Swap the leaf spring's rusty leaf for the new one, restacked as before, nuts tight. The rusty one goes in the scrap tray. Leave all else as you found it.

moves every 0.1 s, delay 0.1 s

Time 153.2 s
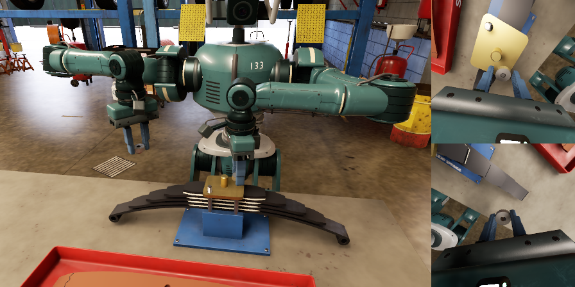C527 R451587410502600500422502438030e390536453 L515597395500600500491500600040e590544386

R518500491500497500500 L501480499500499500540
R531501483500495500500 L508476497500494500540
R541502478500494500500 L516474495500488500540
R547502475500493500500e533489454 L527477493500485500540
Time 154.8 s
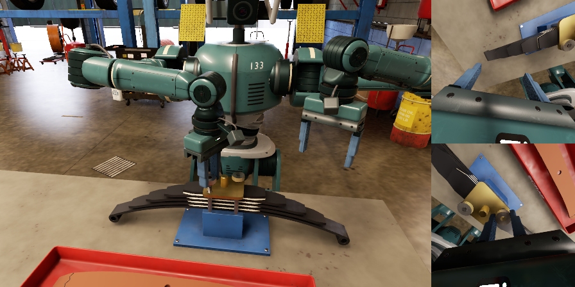C527 R497594384503600500440502420030e428533412 L562575381500600500424500565090e630539408

hold
hold
hold
R500503500
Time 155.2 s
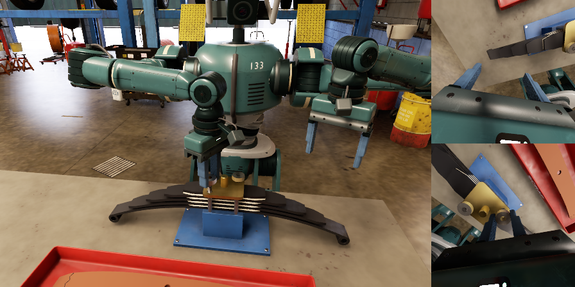C527 R497594384502600500440502420030e428533412 L565575381500600500422500562090e631540410

R500506500
R500509500
R501509500
R501508500
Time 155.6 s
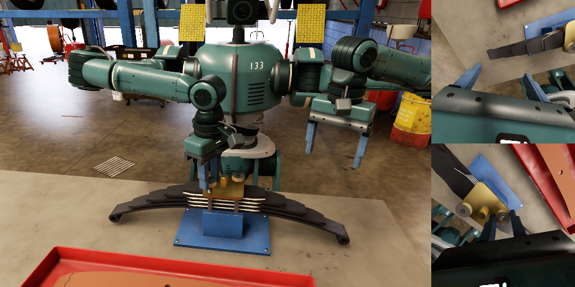C527 R497596384502600500440502420030e428534412 L565575381500600500422500562090e631539410

R500506500
hold
hold
hold
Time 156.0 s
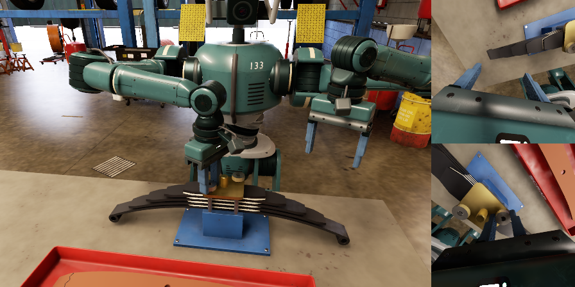C527 R497598384502600500440501420030e428535411 L565575381500600500422500563090e631539410

R501501500500508500500
R500501500500518500500e501495501
R500501500500533499500
R500501500500546500500
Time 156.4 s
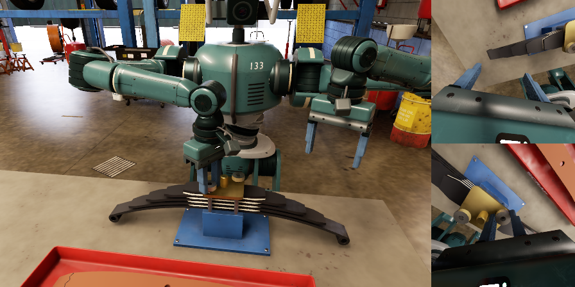C527 R497598384502600500426501432030e428534411 L565575381500600500422500562090e631540410

R500501500500553500500
R500501500500555500500e502492501
R500501500500555500500
R500501500500555500500 L500500500
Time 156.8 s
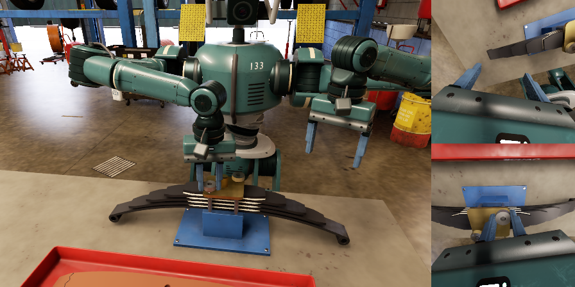C527 R498598384501600499400501503030e429532412 L565575381500600500422500563090e631540410

R500501500500555500500e501492502
R500501500500555500500
R500501500500554500500
R500501500500554500500e503490502
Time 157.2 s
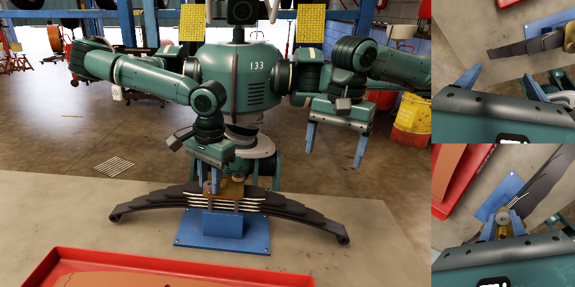C527 R498598383500600498432501574030e430528412 L565575381500600500422500562090e631539410

R500501500500554500500
R500501500500555500500
R500501500500555500500
R500501500500555500500e505488503
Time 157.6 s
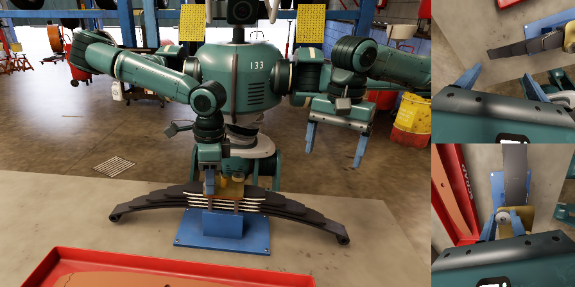C527 R498598382499600499505501600030e431525413 L565575381500600500422500563090e631539410

R500501500500555500500
R500501500500554500500
R500501500500554500500
R500501500500555500500e506487504
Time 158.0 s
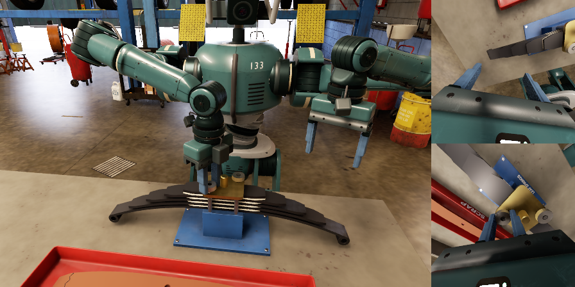C527 R498598382498600500568501573030e433520414 L565575381500600500422500563090e631539410

R500501500500555500500
R500501500500554500500
R500501500500555500500
R500501500500554500500e511485505
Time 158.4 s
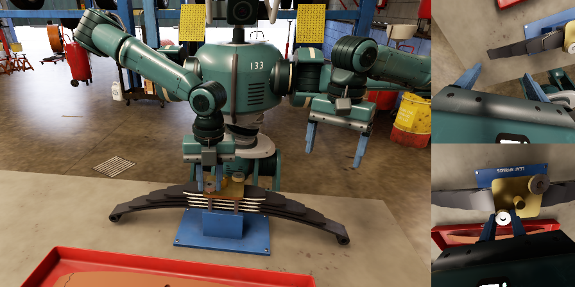C527 R497598382499600501600501492030e436515416 L565575381500600500422500562090e631539410

R500501500500554500500
R500501500500555500500
R500501500500555500500
R500501500500555500500
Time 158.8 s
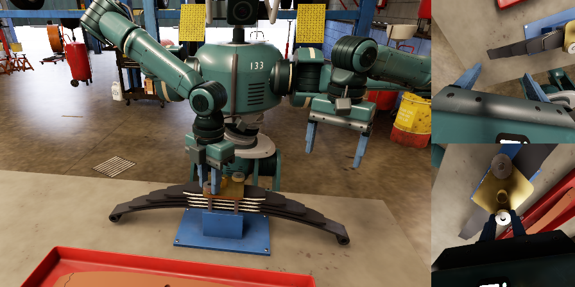C527 R496598383500600502564501423030e440509418 L565575381500600500422500563090e631539410

R500501500500555500500
R500501500500551500500
R500501500500532500500
hold
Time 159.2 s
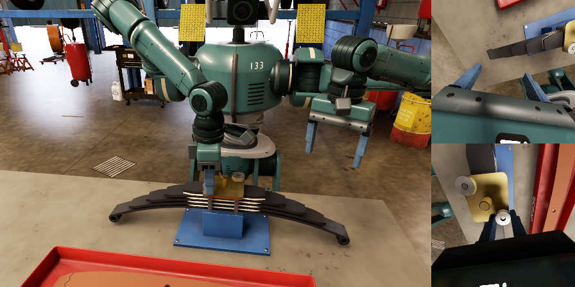C527 R497598383501600501501501400030e446503421 L565575381500600500422500563090e631539410

hold
R500501500500500500500
hold
hold
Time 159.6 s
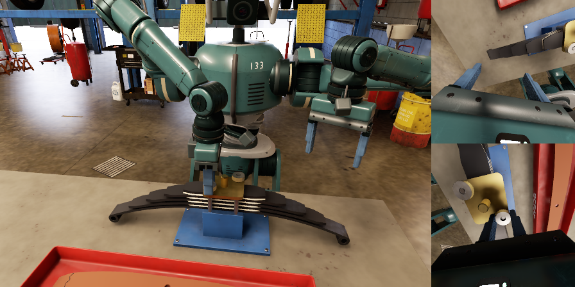C527 R497598384502600501490501401030e447502421 L565575381500600500422500563090e631539410

R500501500500476500514
R500501500500453500510e488511494
R500501500500442500500
R500500500500443500500
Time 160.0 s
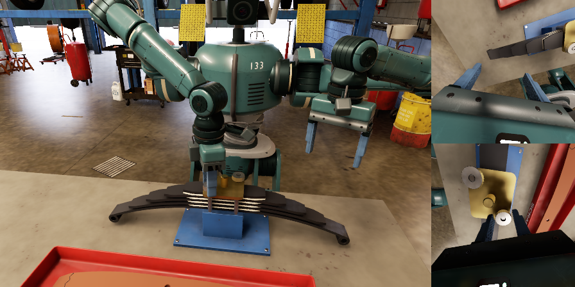C527 R496599383501600502522502402040e444504420 L565575381500600500422500563090e631539410

R500500500500443500500
R500500499500444500500
R500500500500443500500
R500500500500443500500
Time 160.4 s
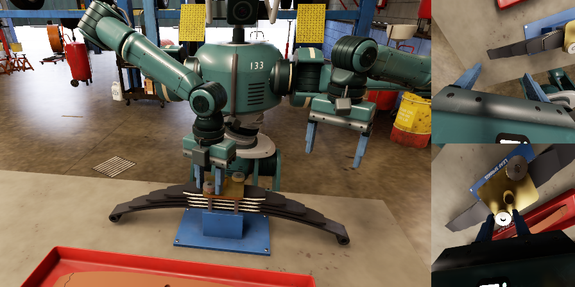C527 R497599382499600502591502460040e438511417 L565575381500600500422500563090e631539410

R500500500500443500500e492512496
R500500500500444500500
R500500500500443500500
R500501500500443500500
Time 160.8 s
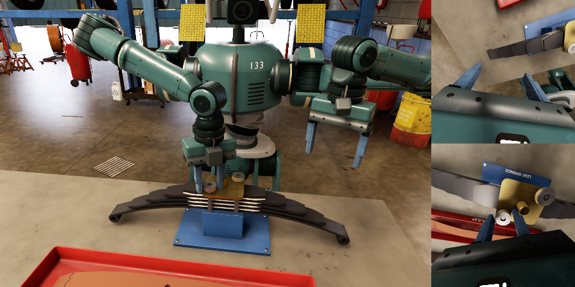C527 R497599382498600501591502540040e435517415 L565575381500600500422500563090e631539410

R500500500500443500500
R500500500500443500500e496509498
R500500500500444500500
R501500500500444500500
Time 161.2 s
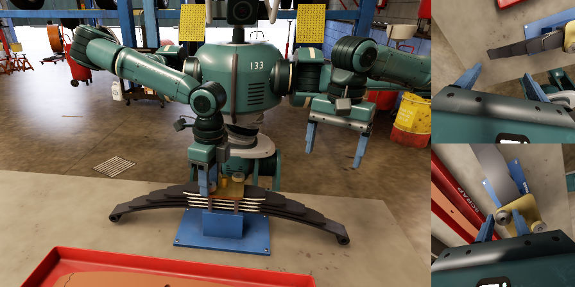C527 R498599382498600499541502591040e432522414 L565575381500600500422500563090e631539410

R500500500500443500500
R500500500500443500500
R500501500500443500500e498508498
R500501500500443500500
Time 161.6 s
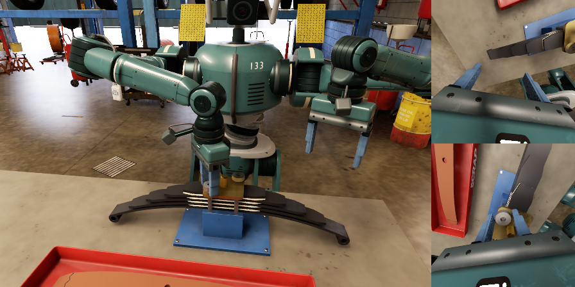C527 R498599383500600497451502587040e430527413 L565575381500600500422500562090e631539410

R500500500500443500500
R500500500500443500500
R500500500500443501500e498506499
R500500500500443501500
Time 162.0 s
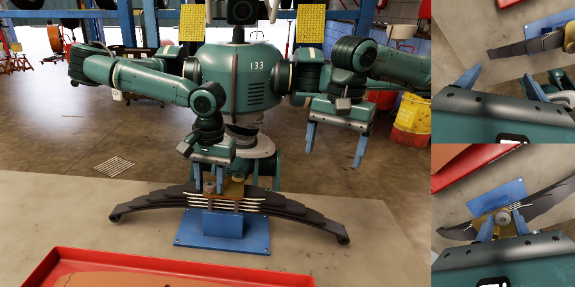C527 R498599384502600498403502522040e429531412 L565575381500600500422500563090e631539410

R500500500500443500500
R500500500500443500500
R500500500500444500500e499506499
R500500500500447500478
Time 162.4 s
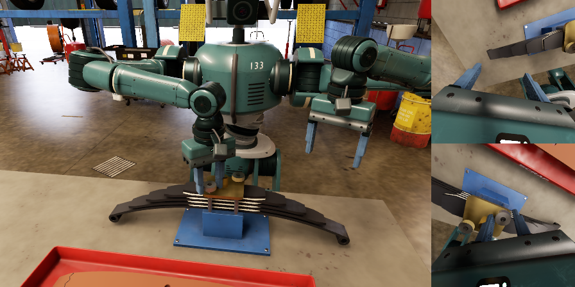C527 R497599384502600499418502443040e428534411 L564575381500600500422500563090e631539410

R500500500500465500500
R500500500500489500500
R500500500500519500500
R500500500500544500500e502492501
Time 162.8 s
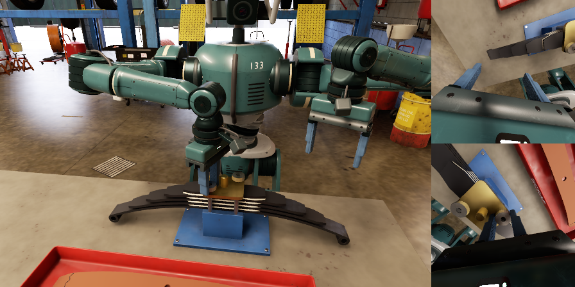C527 R497599384503600500444502417030e428536411 L565575381500600500422500563090e631539410

R500500500500555500500
R500500500500558500500
R500500500500558500500
R500500500500557500500e503491501
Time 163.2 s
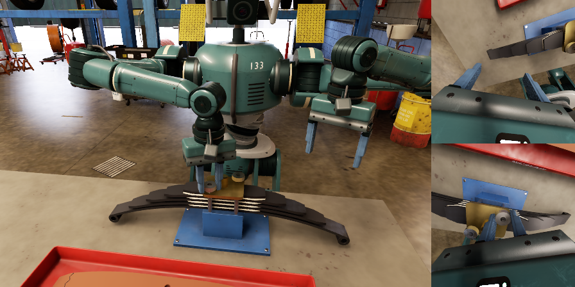C527 R498599384502600499404502471030e428533412 L565575381500600500422500562090e631539410

R500500500500557500500
R500500500500558500500
R500500500500558500500e503490502
R500500500500557500500
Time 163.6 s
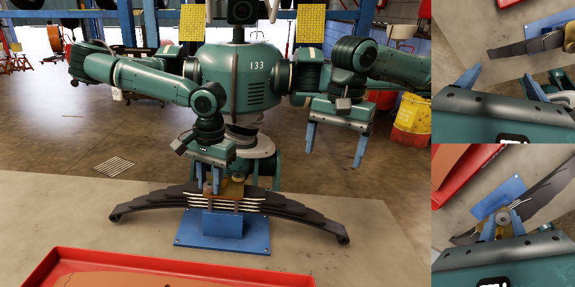C527 R498599383500600497420502560030e429530412 L565575381500600500422500563090e631539410

R500500500500557500500
R500500500500557500500
R500500500500557500500e504488503
R500500500500558500500
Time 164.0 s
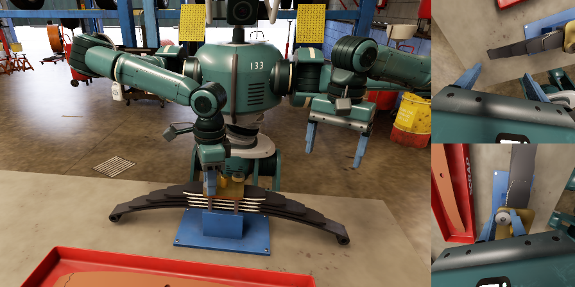C527 R498599383498600498491502600030e431526413 L565575381500600500422500562090e631539410

R500500500500558500500
R500500500500557500500
R500500500500557500500e505487503
R500500500500557500500
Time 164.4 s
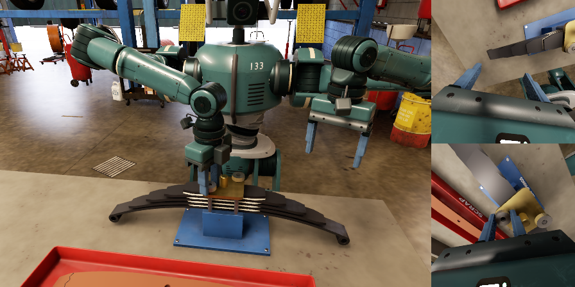C527 R498599382498600500560502580030e432522414 L565575381500600500422500562090e631540410

R500500500500557500500
R500500500500558500500e507486505
R500500500500557500500
R500500500500557500500
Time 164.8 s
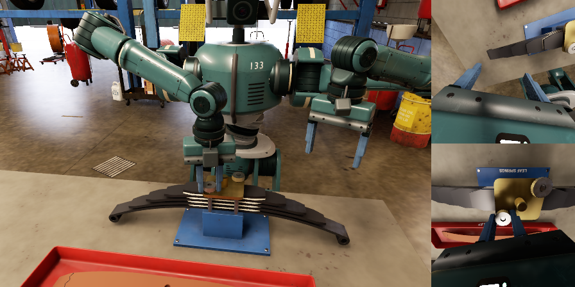C527 R497599382498600502600502499030e435516415 L565575381500600500422500563090e631539410

R500500500500557500500
R500500500500557500500
R500500500500558500500e513483507
R500500500500557500500
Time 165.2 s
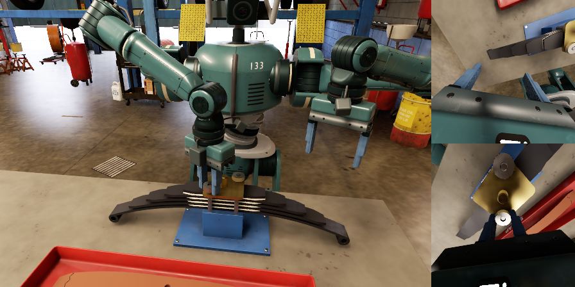C527 R496599383500600502566502425030e439511417 L565575381500600500422500562090e631539410

R500500500500557500500
R500500500500553500500
R500500500500534500500
R500500500500513500500
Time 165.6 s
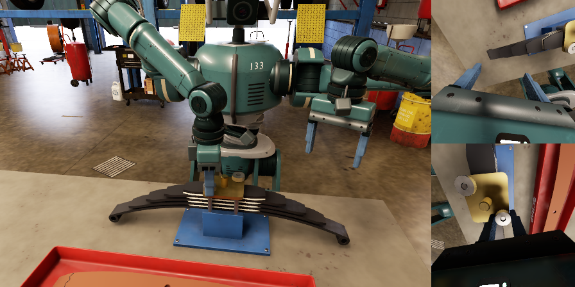C527 R497599383502600502495502400030e445504420 L565575381500600500422500562090e631540410

hold
hold
R500500500500477500514
R500500500500454500509
